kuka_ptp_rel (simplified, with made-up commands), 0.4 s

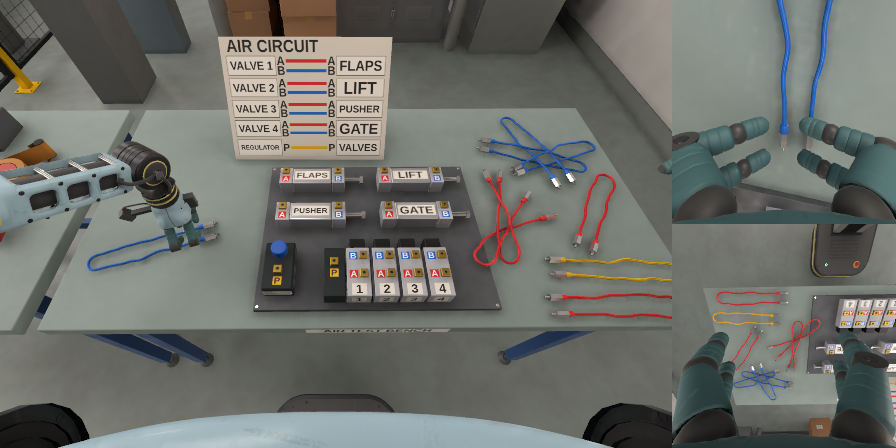R joints 21 112 -10 105 -67 96 100, 364 -465 1204, 0 0 -100, 0 100 0, 112, tips 19 -66 131, 19 66 131, -19 66 131, -19 -66 131. L joints 76 53 -106 81 -95 62 49, 495 332 861, 0 1 -100, 94 33 0, 25, tips 19 21 109, 19 -21 109, -19 -21 109, -19 21 109. Torso joints 791. Base. Head 0 57. Camera 123 -1 1478, 54 0 -84, 0 -100 0

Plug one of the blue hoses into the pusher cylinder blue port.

L: PTP_REL {A1 -3.20, A2 -2.24, A3 -0.99, A4 -3.83, A5 -0.08, A6 -3.93, A7 -1.08}
L: GRIP(25.1)
